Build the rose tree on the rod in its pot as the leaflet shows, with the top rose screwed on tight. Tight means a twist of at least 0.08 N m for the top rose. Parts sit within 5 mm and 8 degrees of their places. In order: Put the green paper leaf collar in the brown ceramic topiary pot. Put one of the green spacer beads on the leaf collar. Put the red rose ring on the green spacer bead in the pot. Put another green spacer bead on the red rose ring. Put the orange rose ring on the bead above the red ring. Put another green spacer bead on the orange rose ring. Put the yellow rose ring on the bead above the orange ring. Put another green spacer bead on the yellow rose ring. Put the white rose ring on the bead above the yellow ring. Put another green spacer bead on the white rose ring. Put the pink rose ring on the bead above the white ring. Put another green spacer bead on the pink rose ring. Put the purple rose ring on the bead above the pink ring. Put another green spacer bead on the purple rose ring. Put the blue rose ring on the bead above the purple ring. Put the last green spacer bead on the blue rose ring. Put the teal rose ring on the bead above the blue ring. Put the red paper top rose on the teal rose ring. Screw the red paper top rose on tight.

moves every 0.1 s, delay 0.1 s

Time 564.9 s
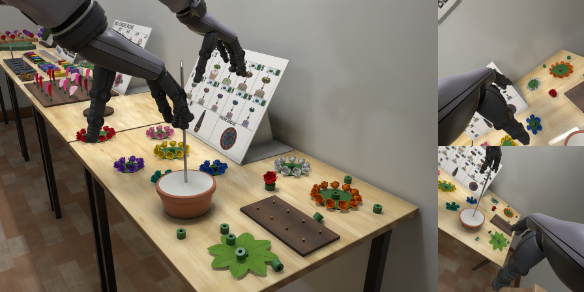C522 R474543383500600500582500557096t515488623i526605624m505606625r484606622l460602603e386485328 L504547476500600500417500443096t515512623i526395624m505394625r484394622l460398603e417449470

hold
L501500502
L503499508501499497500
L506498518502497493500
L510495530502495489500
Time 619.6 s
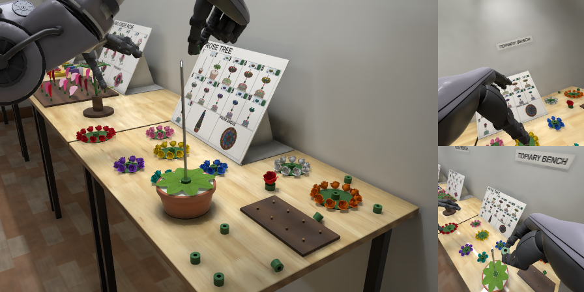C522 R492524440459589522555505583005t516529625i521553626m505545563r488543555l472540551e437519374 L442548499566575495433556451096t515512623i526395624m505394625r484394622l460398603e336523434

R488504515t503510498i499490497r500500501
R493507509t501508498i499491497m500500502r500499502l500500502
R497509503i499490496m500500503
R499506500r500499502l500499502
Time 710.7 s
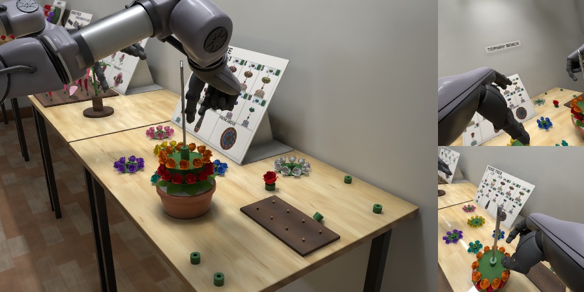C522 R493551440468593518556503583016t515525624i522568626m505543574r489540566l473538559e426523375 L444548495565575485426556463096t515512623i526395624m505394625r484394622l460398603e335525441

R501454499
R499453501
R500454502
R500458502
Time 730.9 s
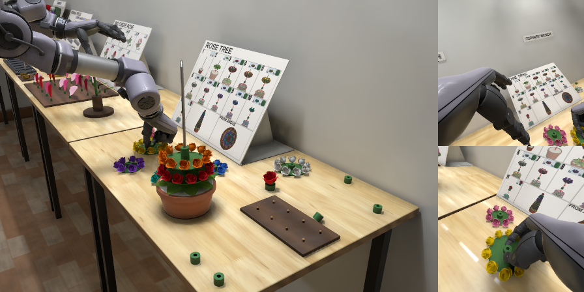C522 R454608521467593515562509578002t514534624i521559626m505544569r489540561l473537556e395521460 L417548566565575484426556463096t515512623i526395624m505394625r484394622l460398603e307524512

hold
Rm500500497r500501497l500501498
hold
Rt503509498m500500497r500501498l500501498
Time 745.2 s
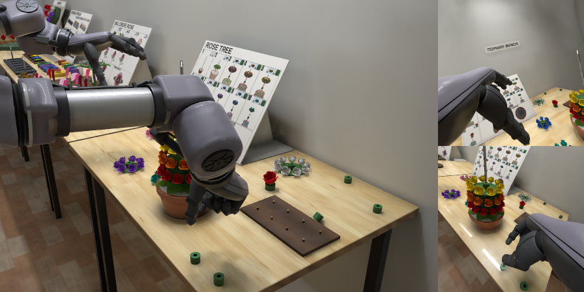C522 R494595398465593513556510582011t515528625i522565626m505544574r489540566l473538559e427521345 L445548495565575484426556464096t515512623i526395624m505394625r484394622l460398603e335524441

R495519491
hold
hold
hold
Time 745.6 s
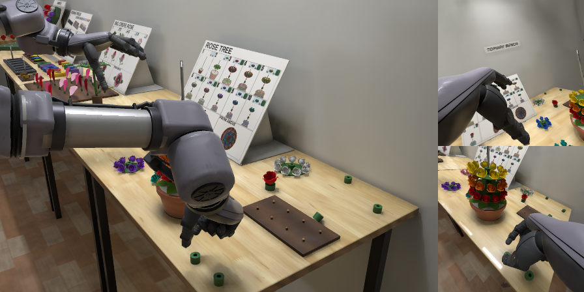C522 R493598397465593513556510582011t515528625i522565626m505544574r489540566l473538559e427521345 L445548495565575484426556464096t515512623i526395624m505394625r484394622l460398603e335524441

R501507499t500499500
R504515499t500496500i500503500
R505516501
R504514501
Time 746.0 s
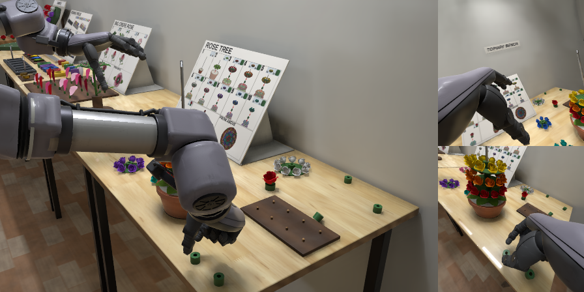C522 R494603397465593513556510582015t515525625i522567626m505544574r489540566l473538559e430521349 L445548495565575484426556464096t515512623i526395624m505394625r484394622l460398603e335524441

R501512500
R499509499
R500505499
hold
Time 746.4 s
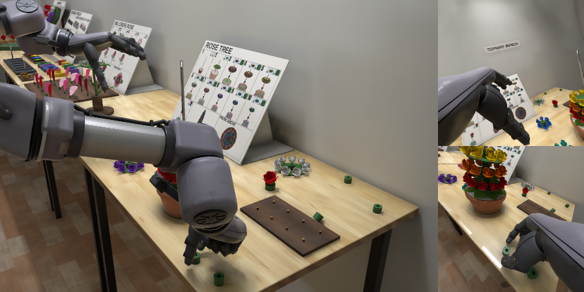C522 R494607397465593513556510582016t515524625i522568626m505544574r489540566l473538559e432520351 L444548495565575484426556464096t515512623i526395624m505394625r484394622l460398603e335524441

hold
hold
R499502501
R499504501
R500504501
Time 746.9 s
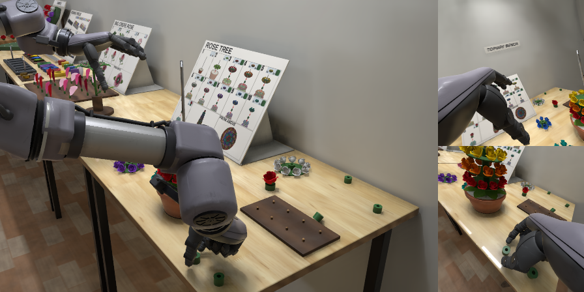C522 R494608397465593513556510582016t515524625i522568626m505544574r489540566l473538559e432521352 L444548495565575484426556464096t515512623i526395624m505394625r484394622l460398603e335525441

R500502501
R500501501
hold
hold
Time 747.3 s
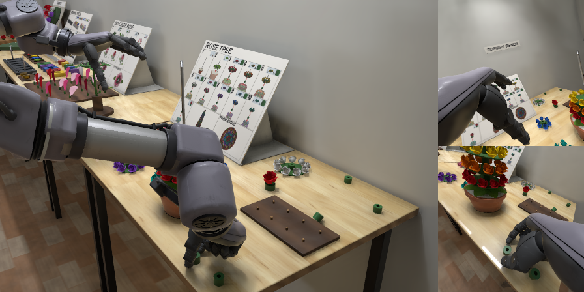C522 R494609397465593513556510582016t515524625i522567626m505544574r489540566l473538559e432521352 L445548495565575484426556464096t515512623i526395624m505394625r484394622l460398603e335524441

Ri500501500
Rt501504500i500497500
Rt500507500i499494500
hold
Rt500506500i499493500
Rt500505500i499493500
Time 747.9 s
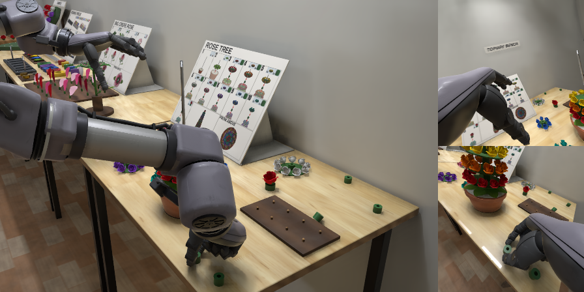C522 R494609397465593513556510582006t515531625i522561626m505544574r489540566l473538559e432521352 L444548495565575484426556464096t515512623i526395624m505394625r484394622l460398603e335525441

Rt500505500i499493500
Rt501503499i500496498
Rt501508497i499492496m500500498r500501499l500500499
Rt501510497i499491496m500500497r500500497l500500497
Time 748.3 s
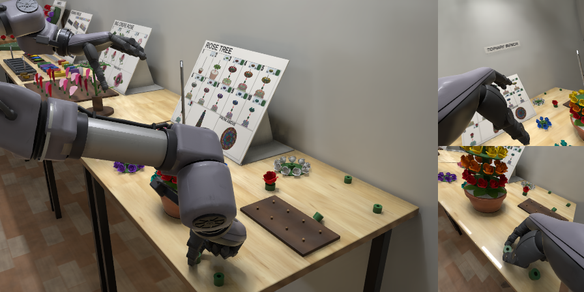C522 R494609397465593513556510582003t515533625i521558626m505544573r489540565l473538559e432521352 L444548495565575484426556464096t515512623i526395624m505394625r484394622l460398603e335525441

Rt501510497m500500497
R500500500t502507498i500493498m500500497r500500497
Rt502505499i500495499m500500497r500500497l500500498
Rm500500497
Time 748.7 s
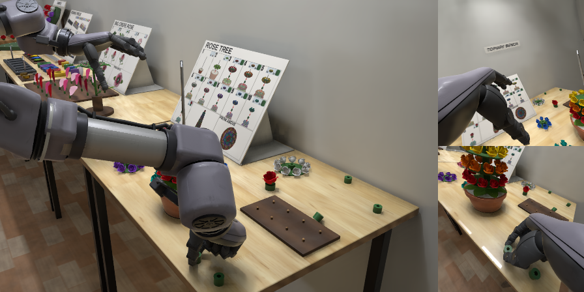C522 R494609397465593513556510582003t515533624i521559626m505544569r489540562l473538556e432521352 L444548495565575484426556464096t515512623i526395624m505394625r484394622l460398603e335525441

Rr500501498l500501498
hold
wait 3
R500498500
R500494499
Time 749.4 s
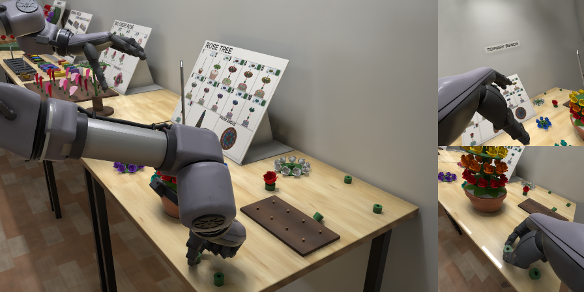C522 R494608397465593513556510582004t515533625i521559626m505544567r488541560l473539554e432521352 L445548495565575484426556464096t515512623i526395624m505394625r484394622l460398603e335525441

R500487499
R500479500
R500468507
R499460513
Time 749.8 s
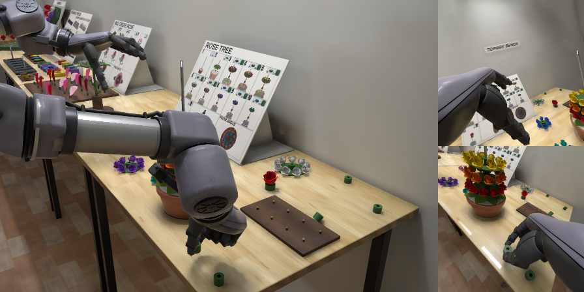C522 R494599398465593513556510582004t515533625i521559626m505544567r488541560l473539554e428521347 L444548495565575484426556464096t515512623i526395624m505394625r484394622l460398603e335525441

R498455518t501506498i500493497l500500501
R496454520t501507498i499492497
R496454520t501508498m500500499r500501499l500500499
R497455520t501509497i499492497m500501498r500501498
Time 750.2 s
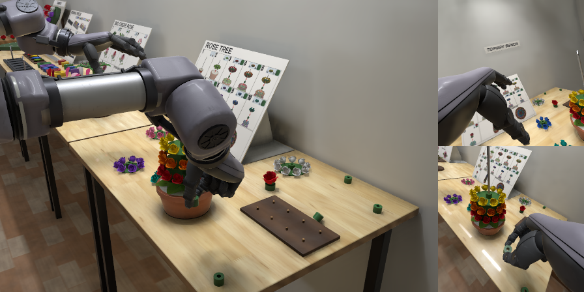C522 R493579406466593513556510582003t514533624i521558626m505544567r488541559l473539554e425521345 L444548495565575484426556464096t515512623i526395624m505394625r484394622l460398603e335525441

R498455519t501510497i499491497m500500497r500501498l500501498
R498455519t502510497m500500497r500501498l500501498
R498454519m500501498
R498453519r500500499
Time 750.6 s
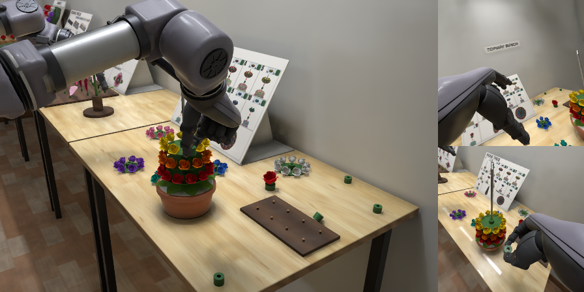C522 R492556415466593513556509582003t514533624i521558626m505545564r488543557l472540552e426522348 L444548495565575484426556464096t515512623i526395624m505394625r484394622l460398603e335525441

R498454521
R499455524
R500459527
R501461528
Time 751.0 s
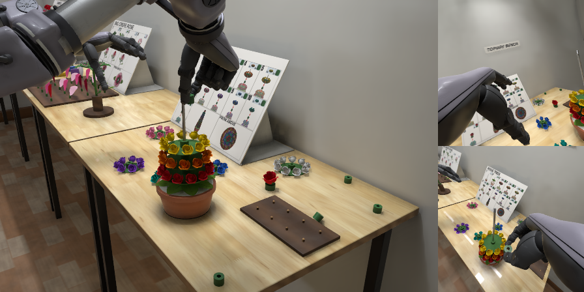C522 R491539425465593513556509582003t514533624i521558626m505545563r488543556l472540552e430522360 L445548495565575484426556464096t515512623i526395624m505394625r484394622l460398603e335524441

R501460529
R501464528
R497477525
R492491522t502508498i499491497m500500499
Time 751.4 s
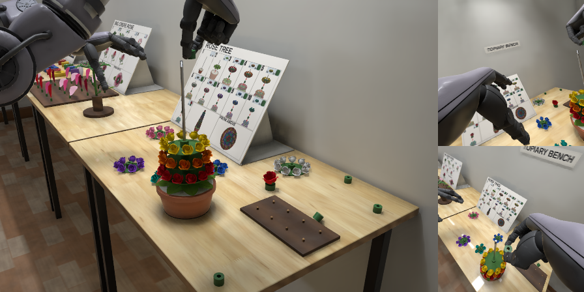C522 R491524437465593513556509582003t514534624i521558626m505545563r488543556l472540552e434520380 L445548495565575484426556464096t515512623i526395624m505394625r484394622l460398603e335524441

R487500518t502505499i499494498m500499501r500500501
R487503515500499500500m500499502r500499502l500499501
R492507508t502505499m500499503r500499503l500499502
R498509502m500500503
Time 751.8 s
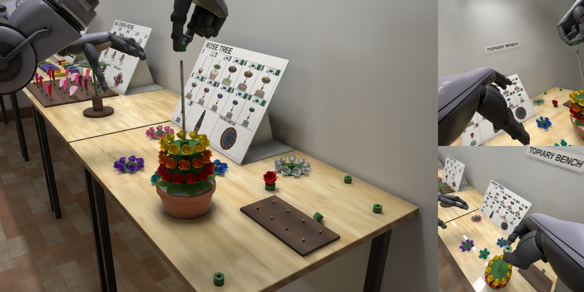C522 R486525443465593513555510583004t515533624i521558626m505544565r488542558l473539553e427520389 L444548495565575484426556464096t515512623i526395624m505394625r484394622l460398603e335524441

R500506499
hold
R500501500
hold
hold
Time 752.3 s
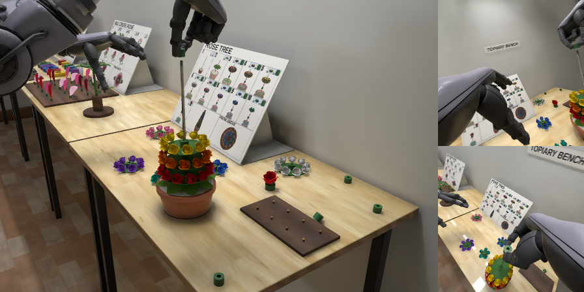C522 R486527443465593513555510583004t515532624i521558626m505544567r488542559l473539554e427520388 L445548495565575484426556464096t515512623i526395624m505394625r484394622l460398603e335524441

hold
R501500500
R501501500
R501502500
R501503500
R500504500
